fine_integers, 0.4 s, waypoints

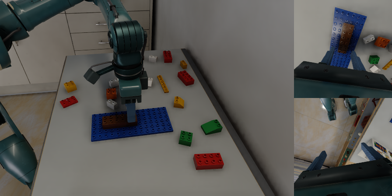R 351 -34 285, 0 0 -100, 0 100 0, 110. L 369 429 66, 0 0 -100, -84 55 0, 51. Base. Camera 691 183 463, -54 52 -66, 68 73 2
35087,-3380,28549,-13,-31415,-10,11000,36854,42909,6570,14913,-27645,-39,5141,0,0,0

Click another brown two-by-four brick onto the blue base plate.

35087,-3386,28543,-13,-31417,-11,11000,36820,43002,7665,14916,-27654,-39,5141,-4,-15,2
